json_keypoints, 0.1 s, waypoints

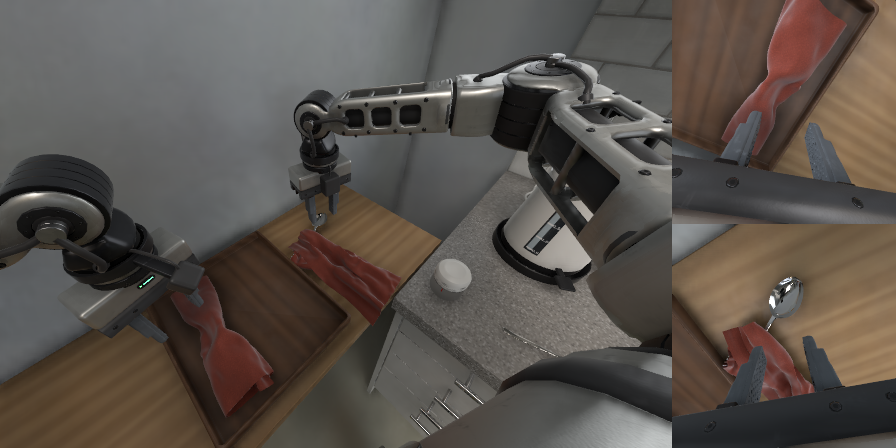R 500 -155 76, 0 0 -100, 19 -98 0, 41. L 346 119 103, 0 0 -100, -62 78 0, 48. Base. Head -22 45. Camera 115 -30 442, 66 -27 -71, -38 -93 0
{"right": {"points": [500.3, -154.7, 196.4, 494.1, -125.3, 76.3, 505.5, -184.9, 76.5]}, "left": {"points": [346.0, 119.1, 222.6, 325.2, 145.8, 102.5, 367.6, 92.3, 102.7]}, "base": [0.0, 0.0, 0.000], "head": [-0.384, 0.785]}

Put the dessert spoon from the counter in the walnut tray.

{"right": {"points": [502.4, -153.0, 195.7, 498.7, -124.1, 75.6, 505.4, -182.7, 75.8]}, "left": {"points": [343.3, 123.0, 222.1, 322.3, 149.7, 102.0, 364.7, 96.2, 102.1]}, "base": [0.5, 0.0, 0.000], "head": [-0.383, 0.785]}
